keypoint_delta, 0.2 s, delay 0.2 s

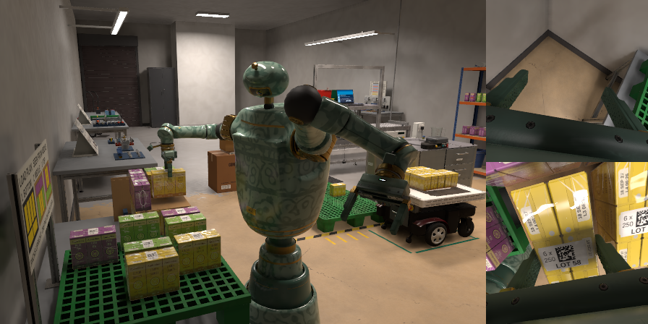R -380 457 1785, 0 100 -1, -37 0 93, 75. L 295 323 799, -51 66 -55, -73 0 68, 110. Base. Camera 838, 0 22 98, 100 0 0

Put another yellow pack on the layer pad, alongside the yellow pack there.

R500495501495501511504501489 L501501499500499500500500500 B500500500
